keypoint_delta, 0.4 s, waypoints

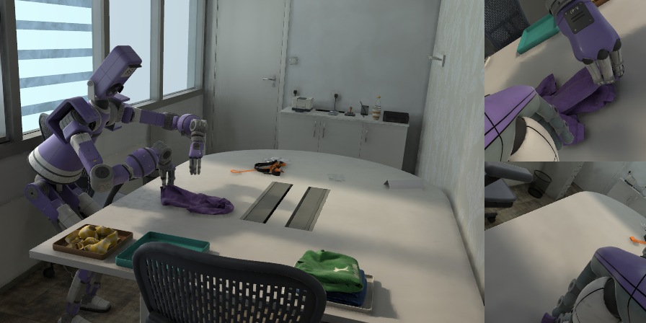R -323 719 2190, 0 100 0, 16 0 99, 0, tips 14 38 125, 21 49 125, 2 47 126, -13 47 122. L -202 669 2299, 0 100 7, -2 -7 100, 28, tips 15 -25 124, 21 -68 125, 4 -69 125, -13 -69 122. Base. Camera 782, 1 26 97, 100 -6 0

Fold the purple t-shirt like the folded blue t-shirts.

R496470480498500501503500500t504531486i498482492m503491495r500500500 L500500500t500500500i500500500m500500500r500500500 B500500500
